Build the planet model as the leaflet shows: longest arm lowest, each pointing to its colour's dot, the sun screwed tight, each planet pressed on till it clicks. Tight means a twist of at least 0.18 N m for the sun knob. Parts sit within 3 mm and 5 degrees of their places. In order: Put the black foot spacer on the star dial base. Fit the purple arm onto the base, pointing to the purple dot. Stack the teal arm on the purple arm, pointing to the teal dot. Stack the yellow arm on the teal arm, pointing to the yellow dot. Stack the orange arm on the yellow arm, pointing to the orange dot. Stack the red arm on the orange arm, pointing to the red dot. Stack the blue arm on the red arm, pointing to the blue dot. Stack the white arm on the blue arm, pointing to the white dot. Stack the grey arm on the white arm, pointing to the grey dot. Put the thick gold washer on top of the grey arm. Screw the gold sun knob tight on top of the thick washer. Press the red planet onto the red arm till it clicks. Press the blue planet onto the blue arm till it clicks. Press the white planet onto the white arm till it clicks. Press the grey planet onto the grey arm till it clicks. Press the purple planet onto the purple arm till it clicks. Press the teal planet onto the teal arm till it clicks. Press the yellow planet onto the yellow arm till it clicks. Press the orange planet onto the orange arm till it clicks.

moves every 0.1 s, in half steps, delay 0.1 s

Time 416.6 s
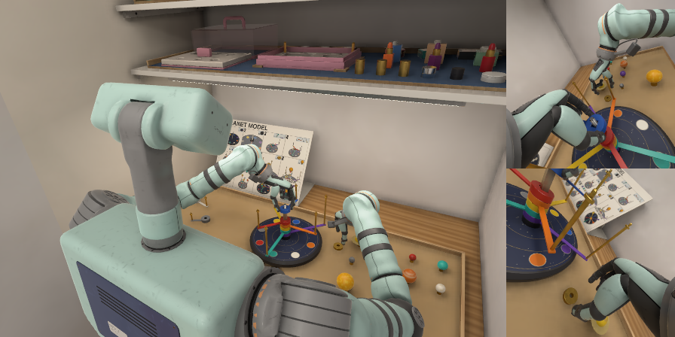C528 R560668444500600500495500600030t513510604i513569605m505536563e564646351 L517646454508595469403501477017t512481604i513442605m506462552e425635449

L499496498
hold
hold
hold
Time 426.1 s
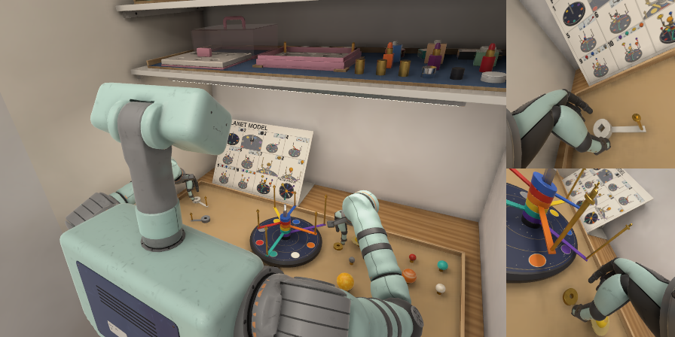C528 R559668445500600500495500600030t513510604i513569605m505536563e564646351 L430672521520598497487499401033t513492605i513429606m506463562e376636438

L501496497
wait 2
L501500497
L502504499
L502506499
L501506497502500499500
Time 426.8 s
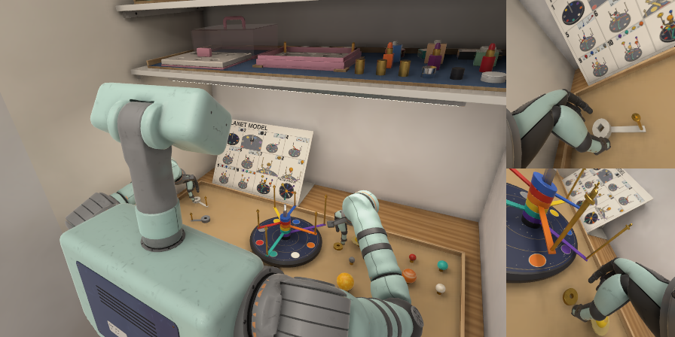C528 R559668445500600500495500600030t513510604i513569605m505536563e564646351 L430673521520598497487499401033t513492605i513429606m506463562e377637438

L499508498
L499508498
L499506498
L500506500
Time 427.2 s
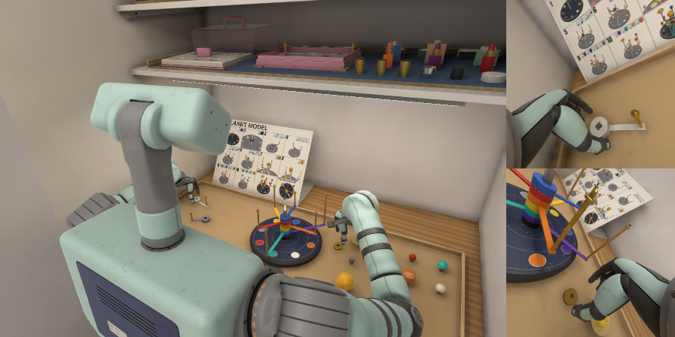C528 R559668445500600500495500600030t513510604i513569605m505536563e564646351 L430675521520598497487500401033t513492605i513429606m506463562e377638437

L502508499
L501506497
L499504498
L499504498
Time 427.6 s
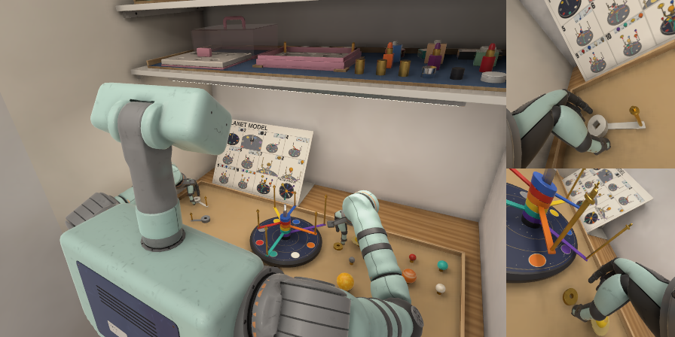C528 R559668445500600500495500600030t513510604i513569605m505536563e564646351 L430678521520598497487500401033t513492605i513429606m506463562e378639437

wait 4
Lt500498500i500501500
Lt500495500i500504500
hold
Li500504500
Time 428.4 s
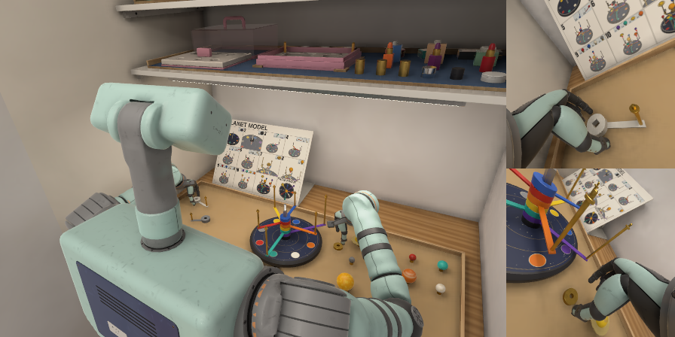C528 R559668445500600500495500600030t513510604i513569605m505536563e564646351 L430678522520598497487500401031t513491604i513431606m506463562e378639437

Lt500496500i500505500
Lt500496500i500505500
Lt500496500i500505500
Lt500496500i500506500
Lt500495500i500506500
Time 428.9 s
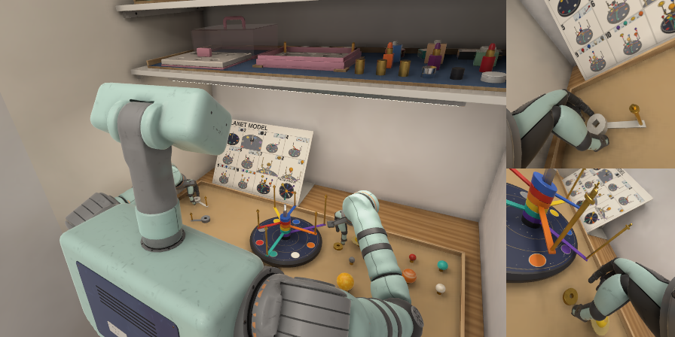C528 R559668445500600500495500600030t513510604i513569605m505536563e564646351 L430678522520598497487500401025t513488605i513436606m506463562e378639437

Li500507500
Lt500495500i500507500
Lt500496499i501507498
Lt501485497i502516495m500500498
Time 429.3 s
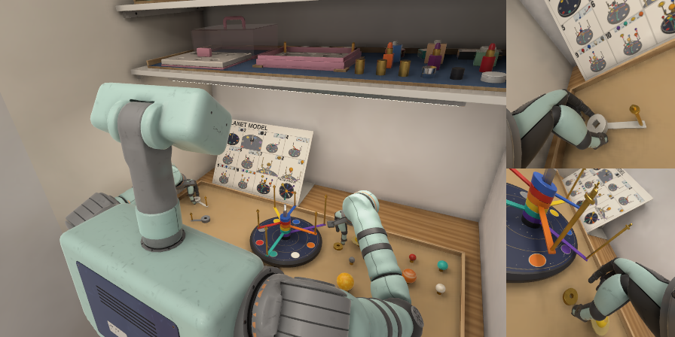C528 R559668445500600500495500600030t513510604i513569605m505536563e564646351 L430678522520598497487500401020t513485605i513440606m506463562e378639437

Lt502476493i504525490m500500497
Lt502475493
Lt502477494i503521493m500500497
Lt501484497i501514496m500500497
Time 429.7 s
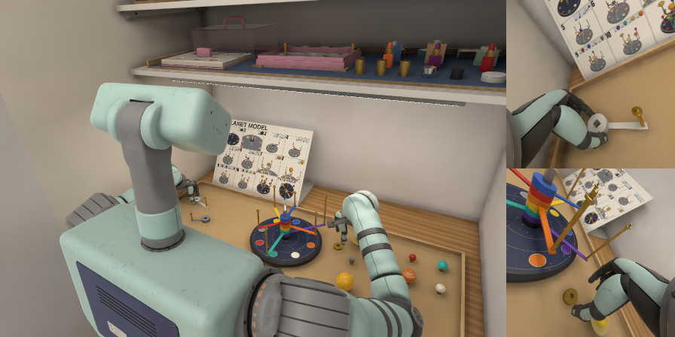C528 R559668445500600500495500600030t513510604i513569605m505536563e564646351 L430678521520598497487500401018t513484604i515443605m506463559e378639437

hold
Lm500500497
Lt502482496i501517495
Li501516495m500500498
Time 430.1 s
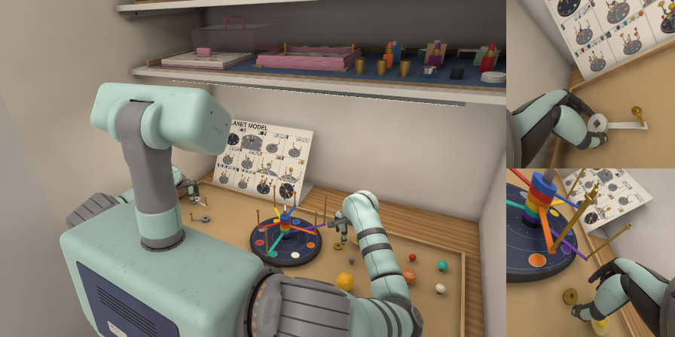C528 R559668445500600500495500600030t513510604i513569605m505536563e564646351 L430678522520598497487500401018t513484605i514443605m506463556e378639437

Lt502484496i501515495m500500498
L501496497
L501486497m500499498
L503472496
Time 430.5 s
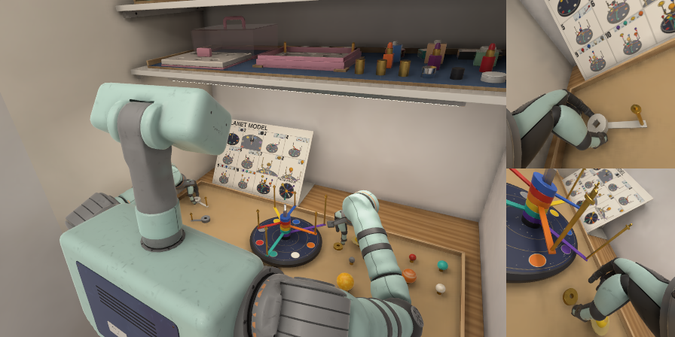C528 R559668445500600500495500600030t513510604i513569605m505536563e564646351 L430678521520598497487500401018t514484604i513443605m506463554e378639437

L516454488
L533438477499502498500
L543434467499504498500t501480495i503518494
L547438462500504500500t501477494i503521493
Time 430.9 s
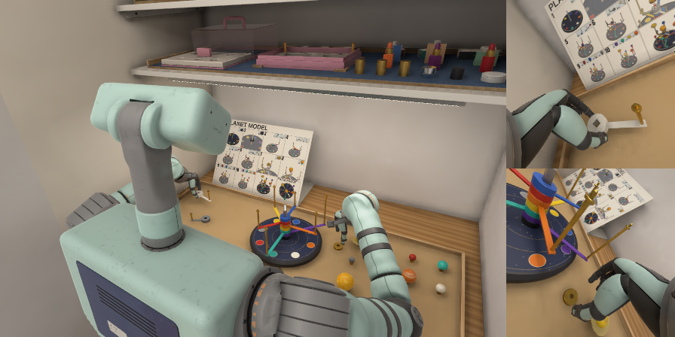C528 R559668445500600500495500600030t513510604i513569605m505536563e564646351 L435668519521598497486500401019t514484604i513443605m506462553e377636438

L547436462500506500500t502474492i504524491
L546432463500506500500t502470491i504527489
L543430462500508500500t503468488i503530486
L541430463499510498500t505467487i500532484
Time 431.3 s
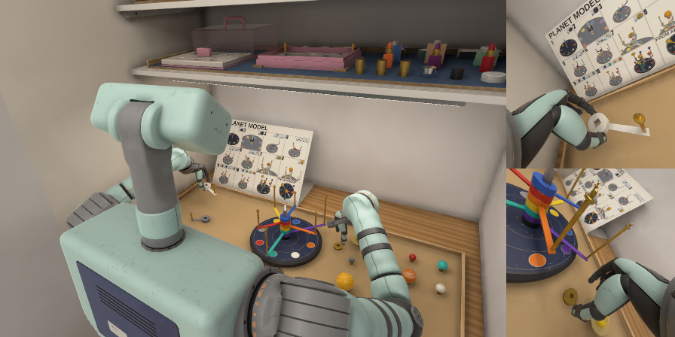C528 R559668445500600500495500600030t513510604i513569605m505536563e564646351 L445654511520598497482501402018t512483604i516443605m506462553e377632441

L541430463499510498500i504532485
L543432462498510501500
L547438460498510501500
L550444458499512498500
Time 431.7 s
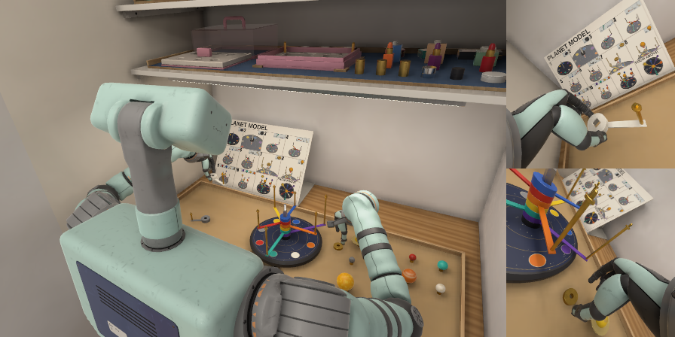C528 R559668445500600500495500600030t513510604i513569605m505536563e564646351 L454640503520598495475500403017t514482604i512443605m506462553e380626445

L554452454499514498500e532488521
L559464449499514498500e539494520
L562478447499514498500e539498517
L565490448500514500500e543502515
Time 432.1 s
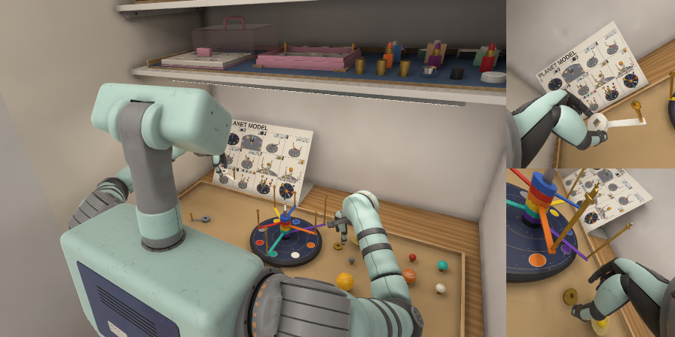C528 R560668445500600500495500600030t513510604i513569605m505536563e564646351 L467631493520598493466500406017t514482604i512443605m506462553e386622450

L566496447500514500500e547504515
L566494445499514498500e548504512
L566494445499514498500e552506510
L566496447499512498500
